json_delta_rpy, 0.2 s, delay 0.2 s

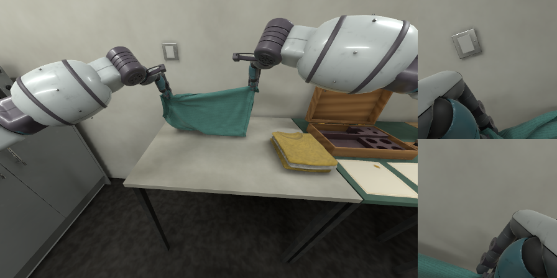R 931 -159 283, 40 -7 -91, 90 -14 41, 0, tips 21 46 154, 31 65 156, 6 63 154. L 931 236 236, 44 -21 -88, -90 -20 -40, 0, tips 19 -46 154, 30 -62 155, 4 -61 155. Base. Head 3 35. Camera 267 4 444, 82 4 -58, 5 -100 0

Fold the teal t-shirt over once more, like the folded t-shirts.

{"right": {"position": {"x": -21.5, "y": -0.3, "z": -18.8}, "rotation": {"roll": 0.1, "pitch": 0.5, "yaw": 0.0}}, "left": {"position": {"x": -21.1, "y": -0.3, "z": -19.0}, "rotation": {"roll": 0.0, "pitch": 0.5, "yaw": -0.2}}}
